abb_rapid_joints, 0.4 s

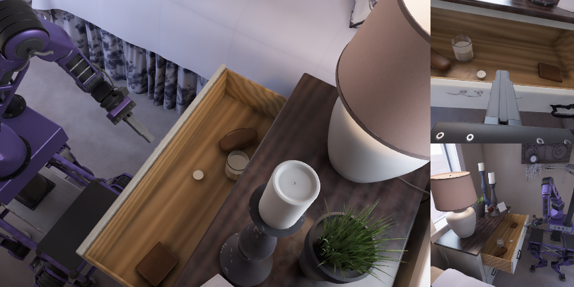R joints -43 32 29 139 -101 71 -23, 338 280 230, 86 -7 -51, -4 -100 8, 0. Torso joints 48. Camera 750 -117 1221, -21 43 -88, 86 51 5
MoveAbsJ [-43.0,31.8,29.0,138.6,-101.2,70.6,-22.8], vmax, fine, tool0;
g_MoveTo 0.0;
Set_torso [48.1];

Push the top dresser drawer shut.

MoveAbsJ [-50.0,48.9,25.7,135.8,-106.4,77.9,-9.1], vmax, fine, tool0;
